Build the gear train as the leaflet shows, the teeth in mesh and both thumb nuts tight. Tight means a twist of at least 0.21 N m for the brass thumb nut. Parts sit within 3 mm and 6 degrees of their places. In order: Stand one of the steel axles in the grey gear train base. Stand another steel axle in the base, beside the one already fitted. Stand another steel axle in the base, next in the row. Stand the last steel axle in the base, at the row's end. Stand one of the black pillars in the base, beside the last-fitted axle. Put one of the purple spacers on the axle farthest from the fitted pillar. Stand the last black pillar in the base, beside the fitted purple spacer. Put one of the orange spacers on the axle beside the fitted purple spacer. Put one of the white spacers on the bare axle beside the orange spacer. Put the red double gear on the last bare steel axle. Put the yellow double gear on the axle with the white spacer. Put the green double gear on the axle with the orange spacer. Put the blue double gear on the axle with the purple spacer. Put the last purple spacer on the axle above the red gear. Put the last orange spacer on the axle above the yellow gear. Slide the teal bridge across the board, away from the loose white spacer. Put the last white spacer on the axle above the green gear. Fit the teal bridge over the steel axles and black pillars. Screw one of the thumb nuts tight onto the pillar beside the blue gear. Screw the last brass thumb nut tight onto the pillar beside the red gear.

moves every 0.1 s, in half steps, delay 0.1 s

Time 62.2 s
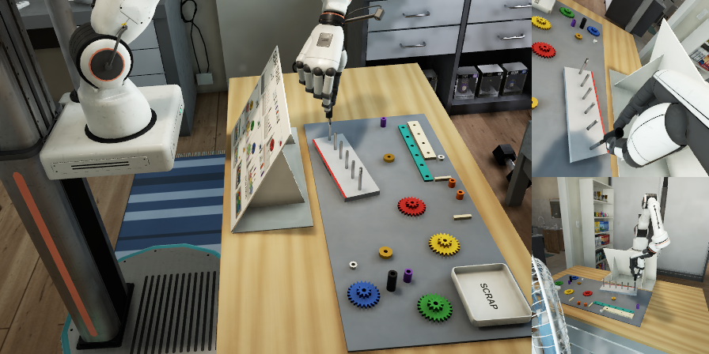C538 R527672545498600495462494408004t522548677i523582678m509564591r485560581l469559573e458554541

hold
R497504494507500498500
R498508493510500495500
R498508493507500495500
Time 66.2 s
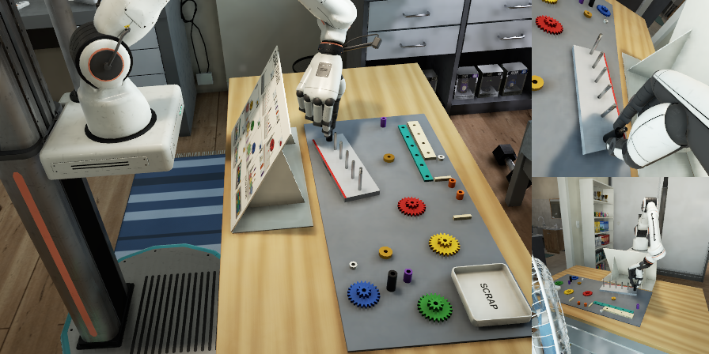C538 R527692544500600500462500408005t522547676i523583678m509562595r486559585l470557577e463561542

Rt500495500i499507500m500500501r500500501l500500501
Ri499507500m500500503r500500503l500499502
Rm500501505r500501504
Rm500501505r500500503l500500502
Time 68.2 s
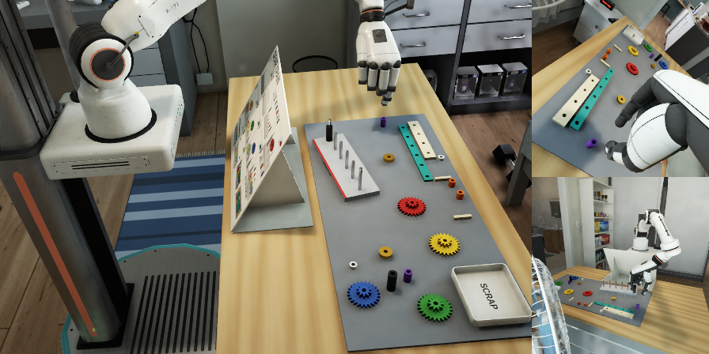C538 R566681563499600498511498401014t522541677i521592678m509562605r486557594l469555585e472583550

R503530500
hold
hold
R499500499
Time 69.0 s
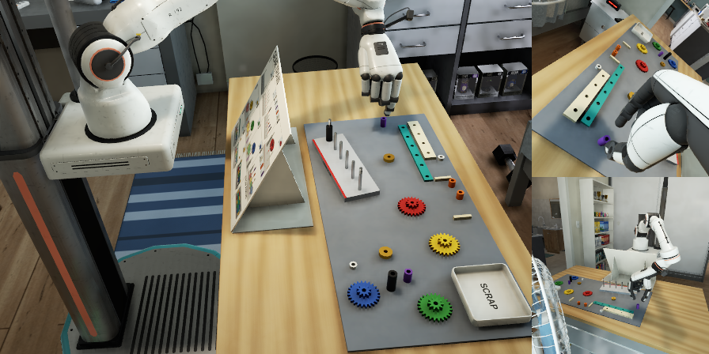C538 R568689564500600498512498401014t522541677i521592678m509562605r486557594l469555585e473587551

R497540497
R497540497
R497530497t500501500i500498500
R499516499t500505500i501494500
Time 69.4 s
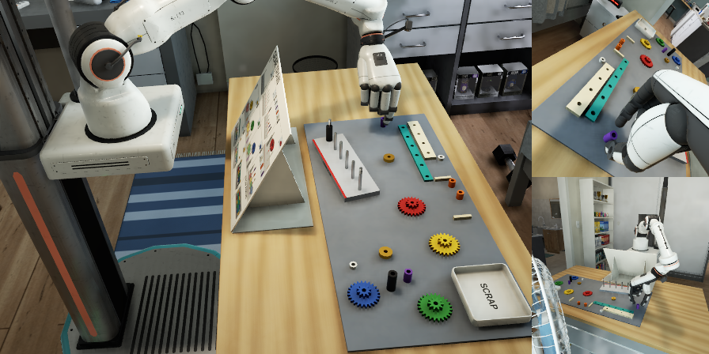C538 R568697564500600498512498401014t522541677i521592678m509562605r486557594l469555585e475592552

R499508499
Rt500504500i501494500
R499502499t499504500i500494500
Rt499504500i500494500
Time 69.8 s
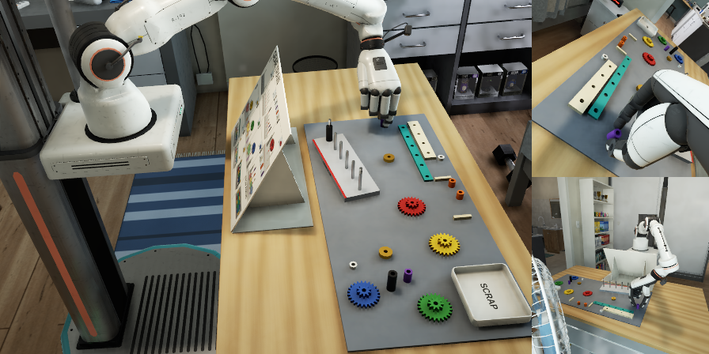C538 R568699564500600498513498401007t522546677i523586678m509562605r486557594l469555585e475593552

R497500497t499504500i500494500
Rt500501500i500498500
Rt501504499i501495498m500500498r500500498l501501498
Rt501505498i501494497m500499495r500500496l501501496
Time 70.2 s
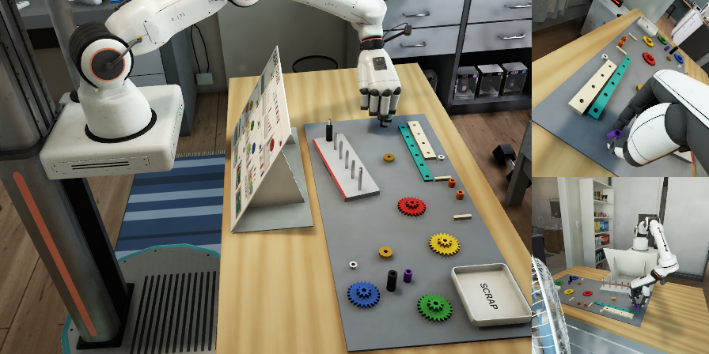C538 R568699564500600498513498401002t521548677i522582679m509562605r486557594l469555585e475593552

Rt501507498i501493498r500500496
Rm500500495r500500496l501501496
R499486499m500500495r500500496l500501497
R497466497r500500496l500501497
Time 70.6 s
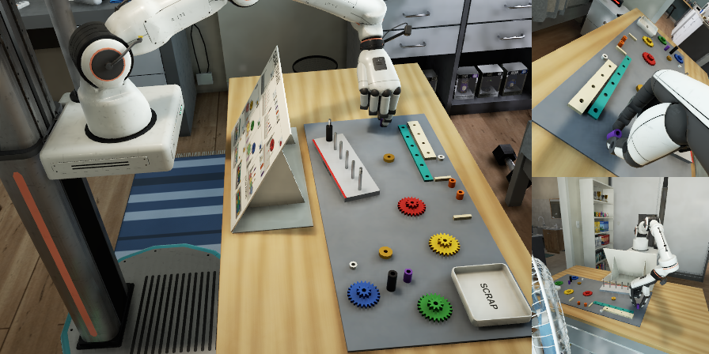C538 R568699564500600498512498401001t521549677i523580679m509561600r486557589l470556581e475593552

R486454474500506500500m500501496r500501497l500501497
R469454439500514500500
R457458414499522501500r499502498
R451464406499526501500
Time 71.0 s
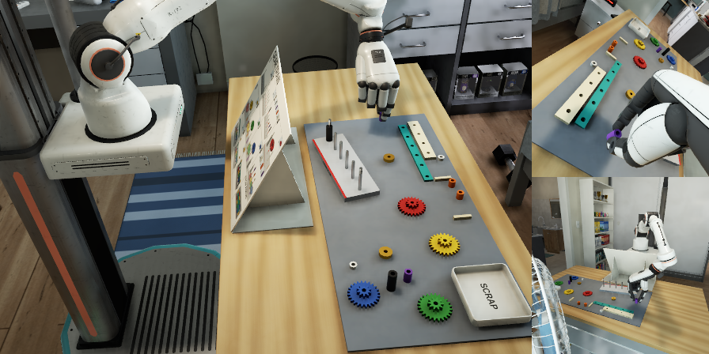C538 R564689556501600498505498400002t521548677i523580679m509563595r486558585l470558577e472578546

R449472404497526503500
R449472402497526503500
R451472400496526502500
R449470399496528502500
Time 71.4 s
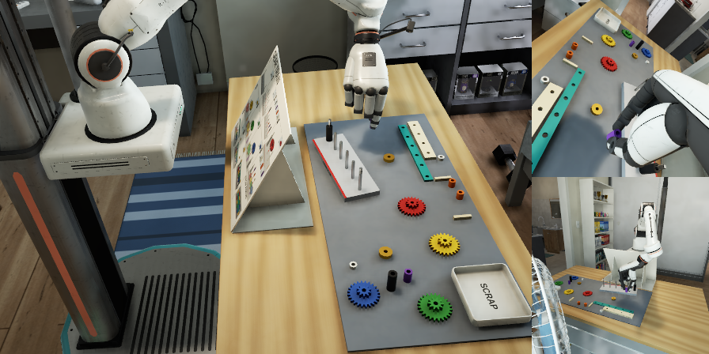C538 R555683538500600498489498401002t521548677i523580679m509563595r486559584l469558576e469568539

R451472400497528503500
R453472400497526503500
R455480401496526504500
R457488408494524503500
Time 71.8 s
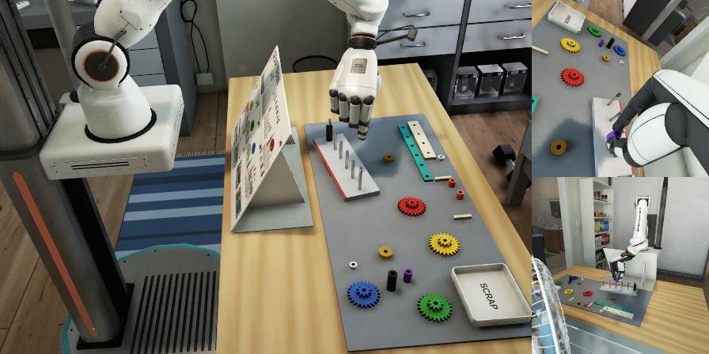C538 R544677516499600497469497405002t521548677i523580679m509563595r486559584l469558576e465558528

R466506433496518502500
R480526465499510501500
R492528488
R498514496
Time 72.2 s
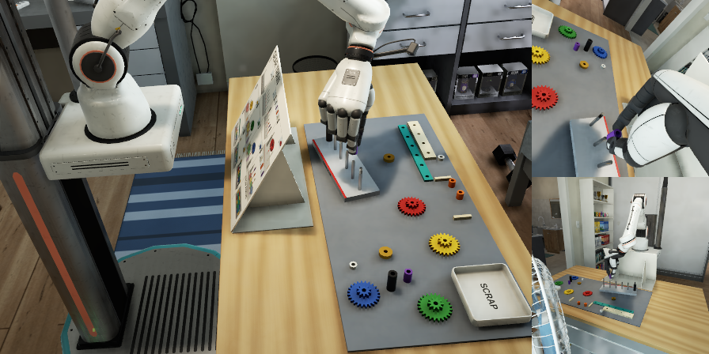C538 R538678502498600496457496410002t521548677i523580679m509563595r486559584l469558576e464555522

R499502499
hold
hold
R500502497
R500504497
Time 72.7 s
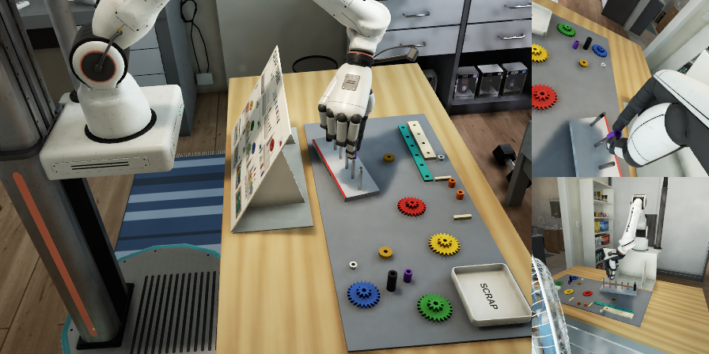C538 R537679502498600495457495410002t521548677i523580679m509563595r486559584l469558576e465556522

R498508496
R497510497
R497510497
R499508499
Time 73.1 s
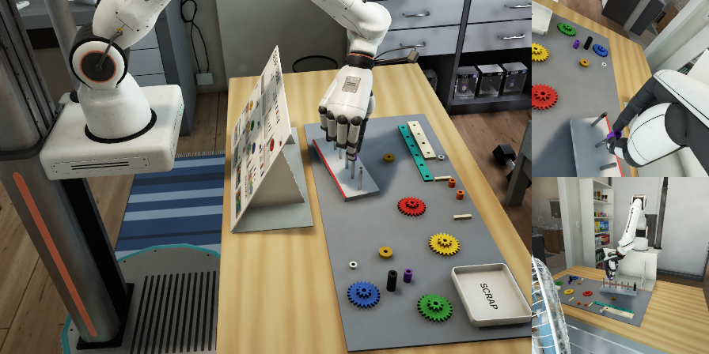C538 R538681501498600495457495410002t521548677i523580679m509563595r486559584l469558576e466557522

R499508499
R499508499
R497510497
R499510499
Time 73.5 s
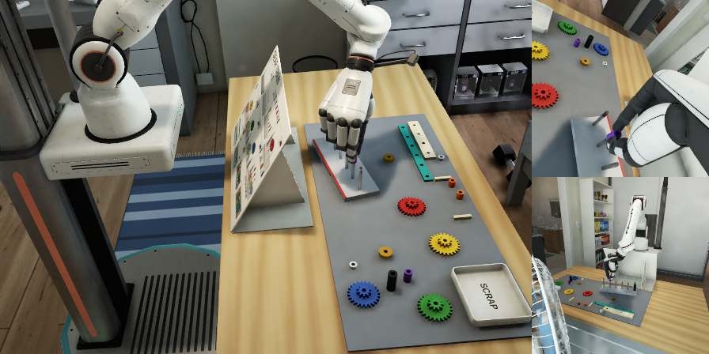C538 R538682501498600495457495410002t521548677i523580679m509563595r486559584l469558576e467558522

R499512499
R499510499
R499510499
R497512500
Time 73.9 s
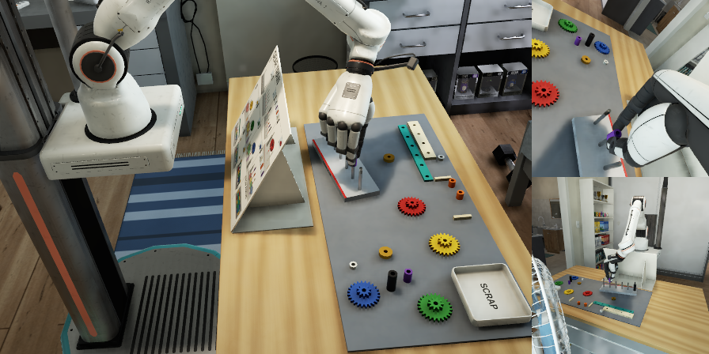C538 R538684501497600495457495410002t521548677i523580679m509563595r486559584l469558576e467559522

R497512500
R497512500
R499512499
R500512500
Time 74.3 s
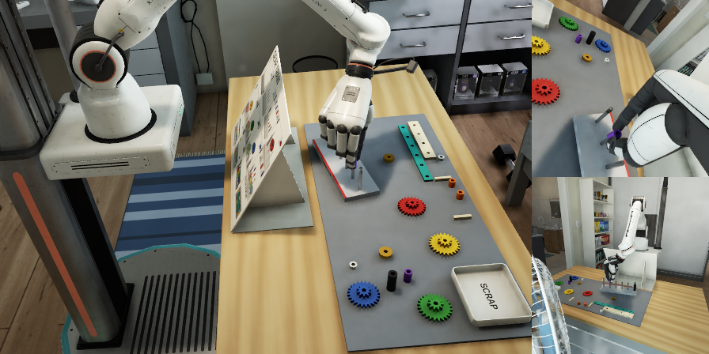C538 R538687501498600495457495410002t521548677i523580679m509563595r486559584l469558576e468560522

R500512500
R499510499
R497512500
R497512500
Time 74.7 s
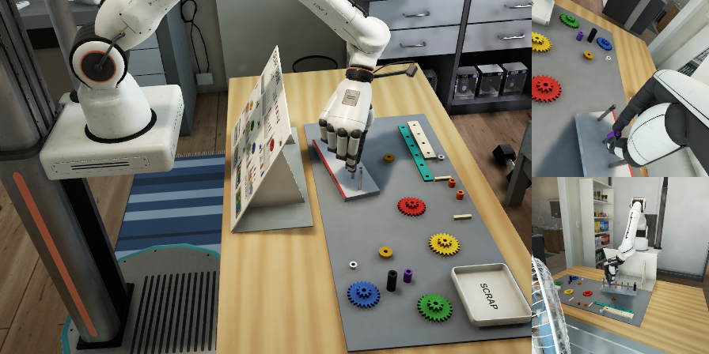C538 R538689501498600495457495410002t521548677i523580679m509563595r486559584l469558576e469561523

R497514500
R499512499
R499512499
R499510499
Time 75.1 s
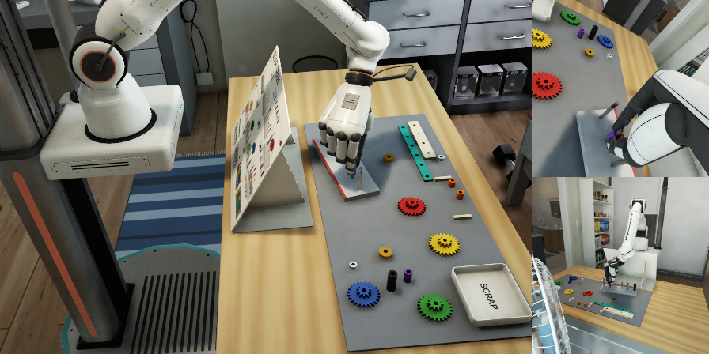C538 R538692501497600495457495410002t521548677i523580679m509563595r486559584l469558576e470563523

R499510499
R499512499t500506499m500500499
R499510499t500503499i501497499
R499508499t500499500i500501500m500500501
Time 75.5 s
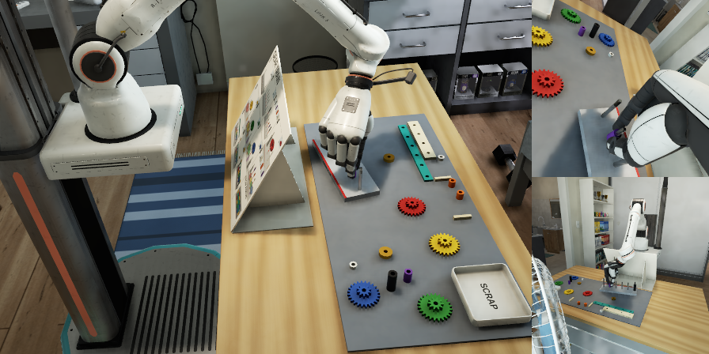C538 R538694501498600495457495410002t521548677i523580679m509563595r486559584l469558576e471564523

Rm500500501
Rt500498500i499502500
R497502500t500498500i499502500
Rt500496500i499504500
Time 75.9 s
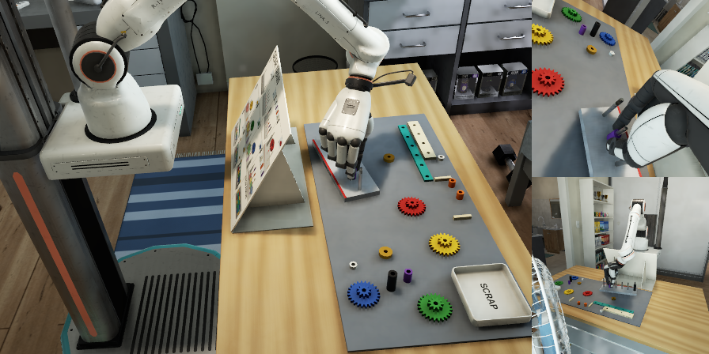C538 R538695501498600495457495410005t521547677i523582679m509563595r486559584l469558576e471564523

Rt500493500i499510500m500500503r500500503l500498503
Rt500495500r500501505l500498506
Rt500499500m500500503r500500505
Rm500500503l501499504
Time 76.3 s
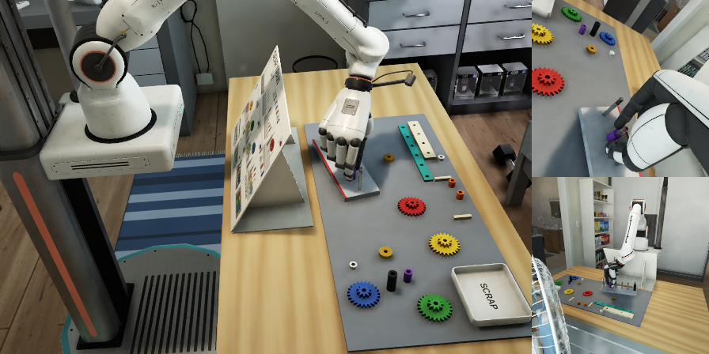C538 R538695501498600495457495410016t521540677i522590679m509563598r486559588l469556581e471564523

R497490497m500500503r500500503l501500502
R497472497m500500503r500499502l501500502
R497446494m500500503r500499502
R498422490500498500500
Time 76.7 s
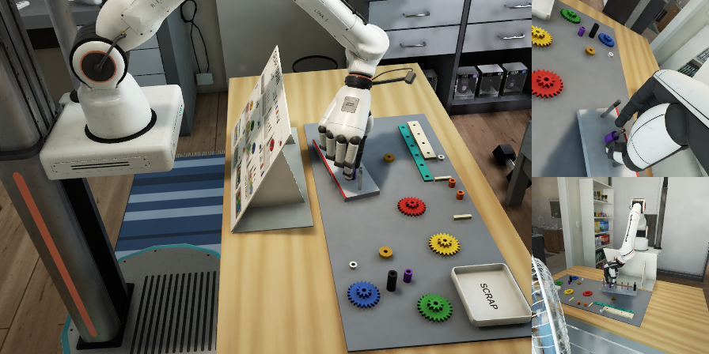C538 R537692501498600495457495410015t521541677i522592679m509563602r486559591l470556583e470563523

R499414472500492500500m499500502r500499502
R505424447499484501500m499499502
R509444422500476503500
R510470406501470501500
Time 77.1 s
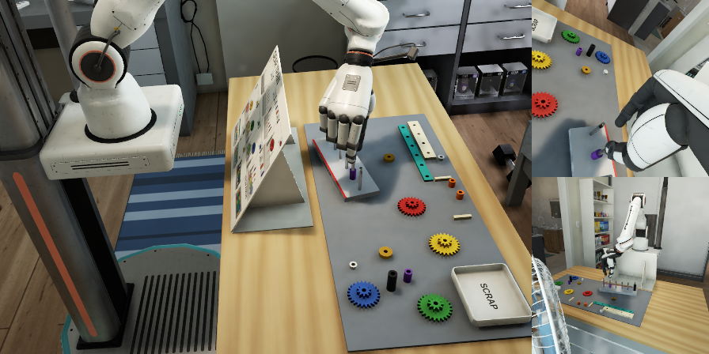C538 R538675495498600495463495407015t521541677i522592679m509562604r486557593l470556584e462553519

R510488398500468500500
R510496395499466499500
R510500395500466497500
R508502393500466497500
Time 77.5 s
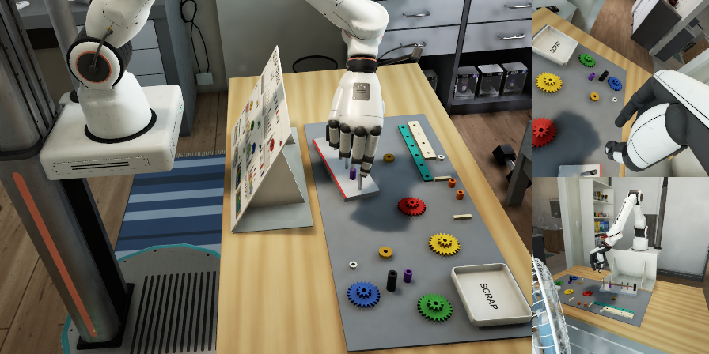C538 R541671471498600497489496401014t521541677i522592679m508562605r486557594l470556584e456546508

R508502393500466497500
R510504395499466499500
R510504392499466499500
R507502392500468497500
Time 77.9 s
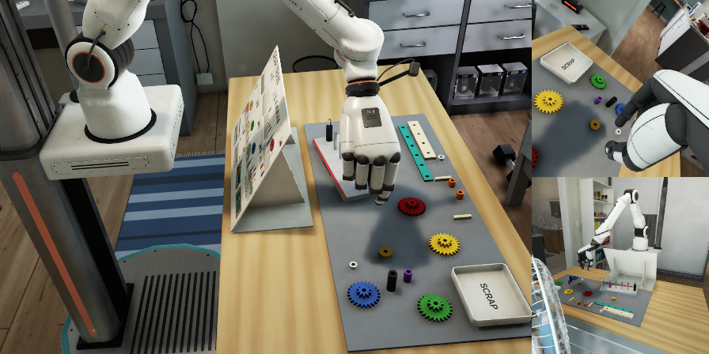C538 R543671451499600497512498401014t521541677i522592679m508562605r486557594l470556584e454545500

R504504395500468497500
R507510395500466497500
R509528408500470497500
R506550429498478496500
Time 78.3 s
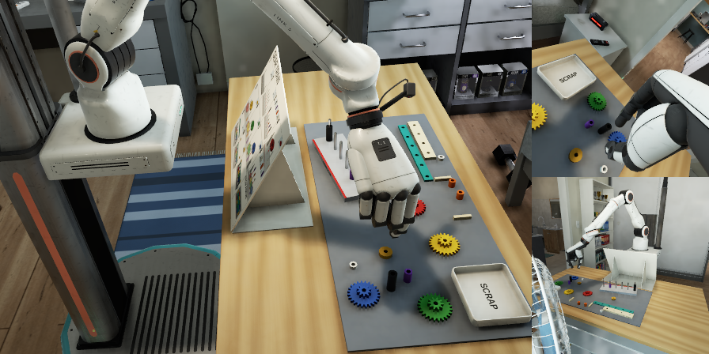C538 R545672428499600499537499407014t521541677i522592679m508562605r486557594l470556584e452547489

R503560459498488496500
R501554482498494496500
R500536497
R499516501499500499500
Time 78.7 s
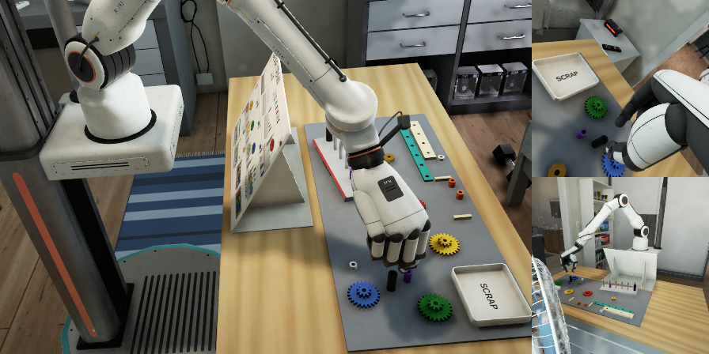C538 R546683418500600499547499412014t521542677i522592679m508562605r486557594l470556584e455553481

hold
hold
hold
hold
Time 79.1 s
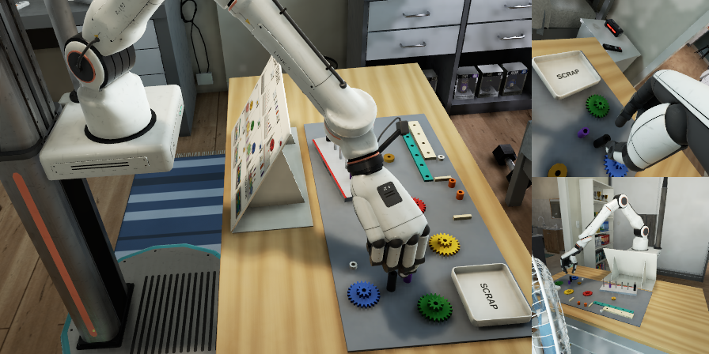C538 R546684417500600499547499412014t521542677i522592679m508562605r486557594l470556584e456554480

R497502503
R499502504
R499502504
hold
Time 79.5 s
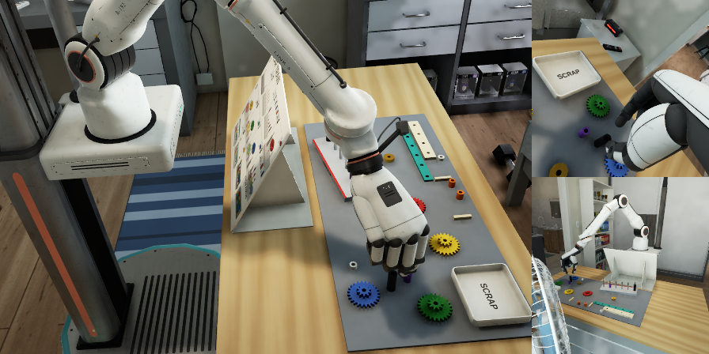C538 R546685418500600499547499412014t521542677i522592679m508562605r486557594l470556584e456554481

hold
hold
R499512501t500496500i499503500
R499524501
R497536503
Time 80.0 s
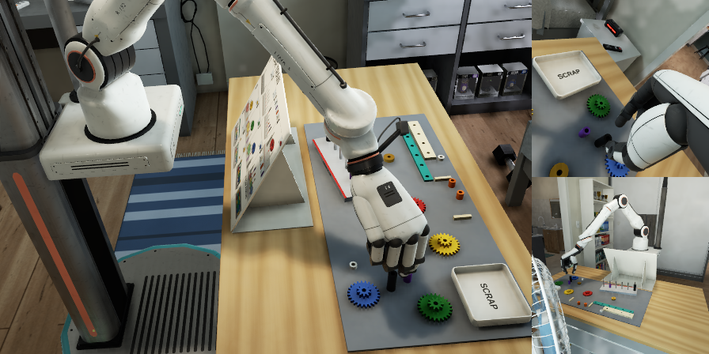C538 R546685418500600499547499412015t521541677i522593679m508562605r486557594l470556584e457554481

R499538501
R499536501
R497528500t500505500i500495500
R497516500t501507500i501493500
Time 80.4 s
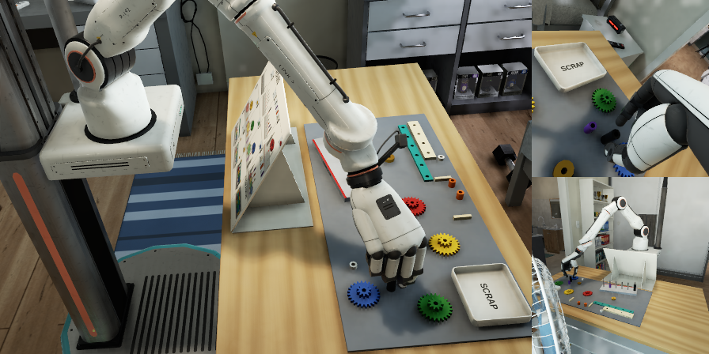C538 R546694418500600499547499412019t521538677i521594679m508562605r486557594l470556584e460559479

R497506500i501492500
R499502501t500505500i501492500
Rt500505500i501493500
Rt500505500i501492500
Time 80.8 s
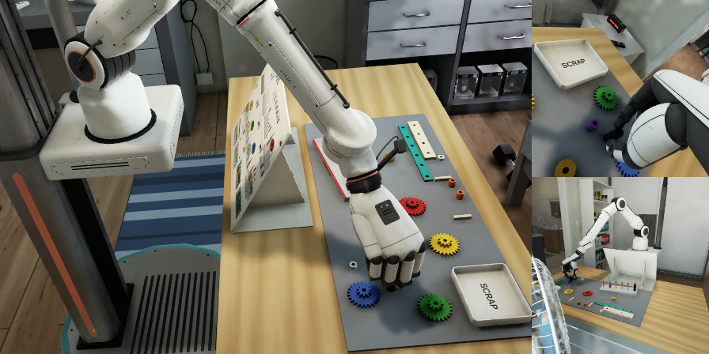C538 R546695418500600499547499412008t522545677i523586679m508562605r486557594l470556584e460559478

Rt500502500
Rt500503499i500494498m500500499r500500499
Rt501508497i501492496m501500495r500500496l501500496
hold
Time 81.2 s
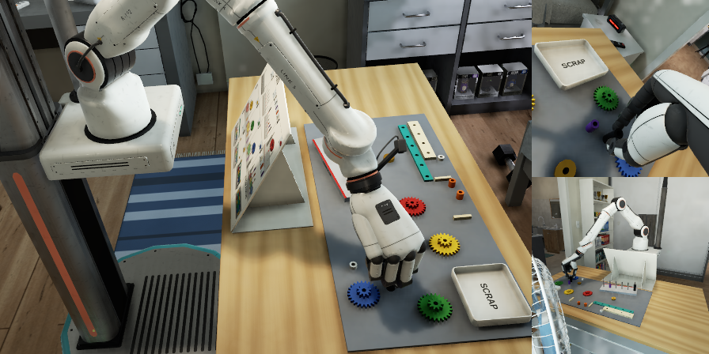C538 R546695418500600499547499412004t521546677i523580679m508562605r486557593l470556584e461559478

Rt501511498i501491498m500500495r500500496l501501496
R497498500t501509498i501491498m500500496r500500496l501501496
R499482501m500500496r500500496
R497464506i502490497m500500496r500501496l500501497
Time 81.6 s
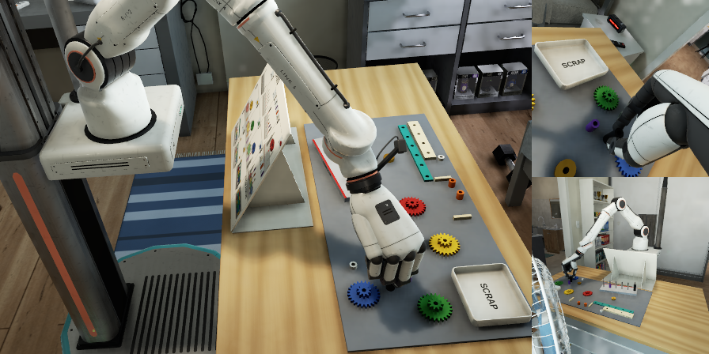C538 R546695418500600499547499412003t521548677i522581679m509562599r486557588l470556579e460559479

R497454533499498499500m500500496r500501496l500501497
R494456563499494499500m500500496r500501496l500501497
R492462588499492499500m500500496l500501497
R490468597500492500500m500501497r499502498l500501498
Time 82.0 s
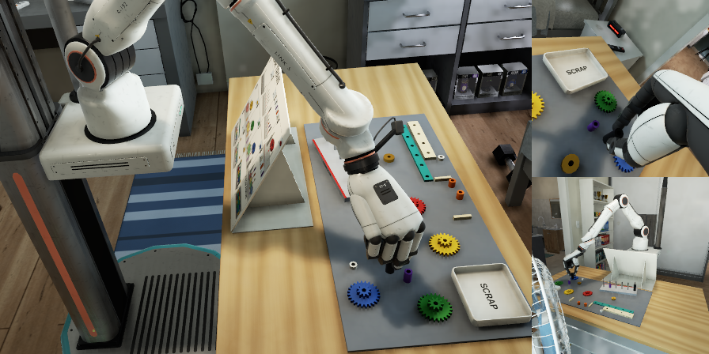C538 R546686425502600498549497413003t521547677i523581679m509562594r486558583l470558575e456552484

R490474602499492501500
R490476602499492501500
R490474605501492501500i501491497r500502499
R489470601501492501500
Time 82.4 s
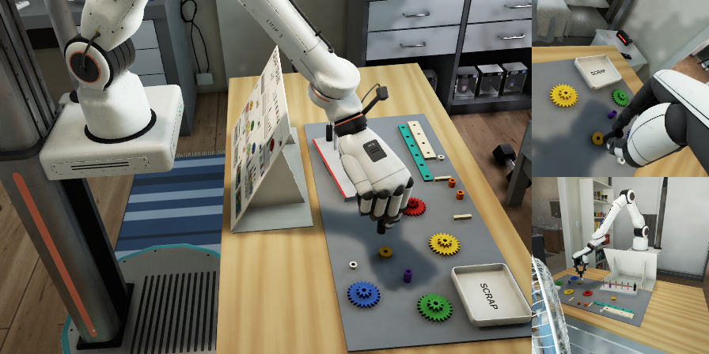C538 R544679446502600496554495416003t521547677i523581679m509563591r486560581l469559573e451544494

R489470601501490501500
R489472601501490501500
R487474602501492501500
R489476604500492500500
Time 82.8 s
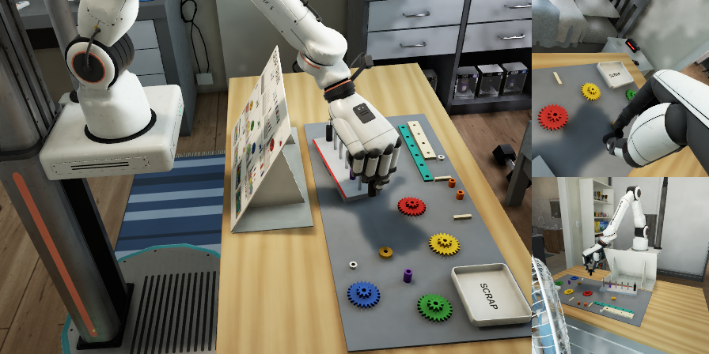C538 R542672467503600495559495420003t521547677i523580679m509563591r486561581l469559573e444538504

R488484595500492500500
R491494581501492501500
R495514550
R498528523
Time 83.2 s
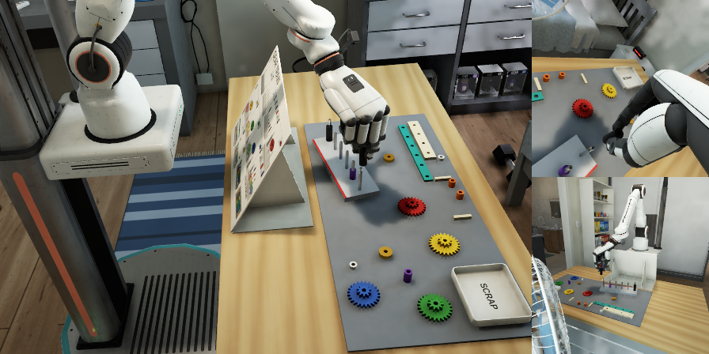C538 R541668488504600494564493423003t521547677i523580679m509563591r486561581l469559573e439535511

R497532506
R499520501503498500500
hold
hold
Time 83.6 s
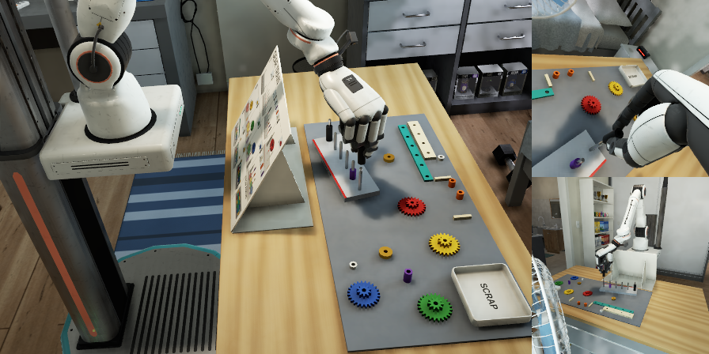C538 R540672491503600495565494424003t521547677i523580679m509563591r486561581l469559573e441536512

hold
hold
R497502497
hold
hold
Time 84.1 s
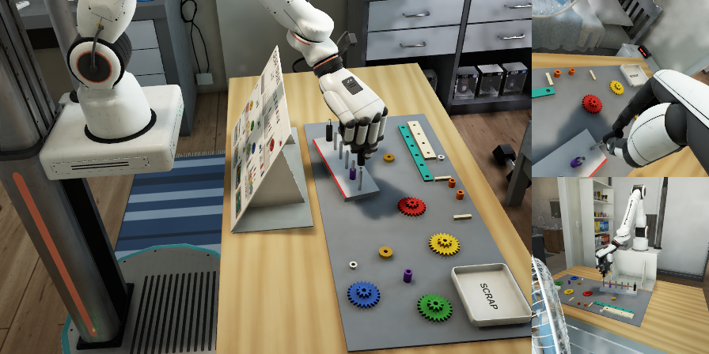C538 R540672491503600496565495424003t521547677i523580679m509563591r486561581l469559573e441536512

hold
R499504499501500501500
R501506499503500503500
R501510496503500503500
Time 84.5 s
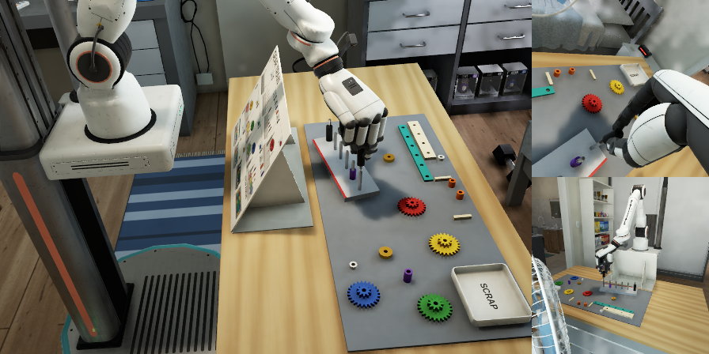C538 R540672491502600497565496424003t521547677i523580679m509563591r486561581l469559573e442536512

R500512497
R497510497
R499506499
R499506499
